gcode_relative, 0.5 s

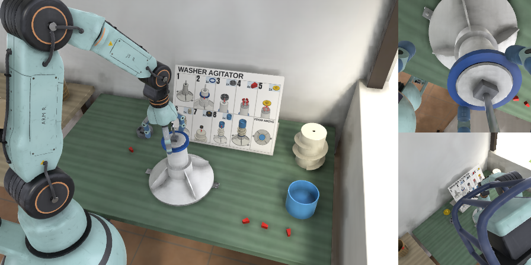R 343 -153 206, 0 -1 -100, 0 -100 1, 107, tips 0 -68 147, 51 29 146, -51 28 146. Base. Camera -355 -545 976, 67 27 -69, 31 -95 -7

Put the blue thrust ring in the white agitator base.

G91 G1 X-1.1 Y1.4 Z-14.1 A-14.1 B0.1 C-0.1 S93.0
M100 (index) 9.0 1.5 -0.1
M100 (middle) -9.2 2.5 -0.1
